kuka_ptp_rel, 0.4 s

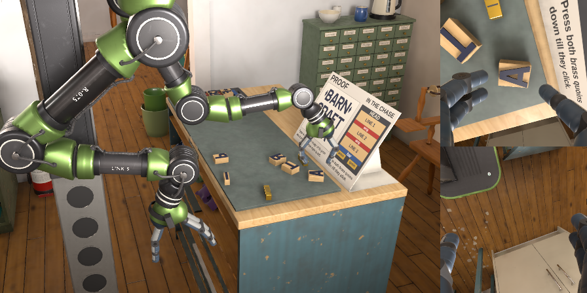R joints 10 -58 142 -1 -107 -3, 108 -226 96, 27 -3 -96, 96 -11 27, 126, tips 0 -75 146, 12 74 147, -12 74 147. L joints -10 19 79 10 -60 164, 641 102 85, 0 0 -100, 91 -41 0, 59, tips 0 39 145, 12 -38 147, -12 -38 147. Torso joints 755. Base. Camera -71 -1158 876, 25 85 -47, 96 -29 -1

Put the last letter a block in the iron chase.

R: PTP_REL {A1 -0.30, A2 -0.01, A3 0.01, A4 0.12, A5 0.00, A6 0.32}
L: PTP_REL {A1 -0.06, A2 -0.10, A3 -0.06, A4 -0.01, A5 0.17, A6 0.03}
L: GRIP(59.6)
